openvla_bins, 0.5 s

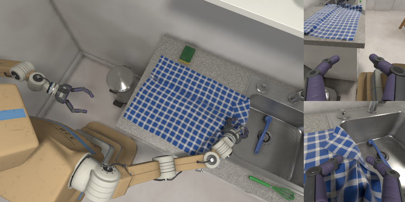R 452 119 1034, 64 -37 67, 65 73 -22, 49, tips 0 -33 146, 0 33 146. L -311 11 982, 82 40 41, -31 91 -28, 65, tips 0 41 146, 0 -41 146. Camera 1956, 1 -29 -96

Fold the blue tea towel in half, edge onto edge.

118 129 94 124 121 125 100 128 128 128 128 128 128 128 128 128 128 128 128 132 128 128 128 128 128 128
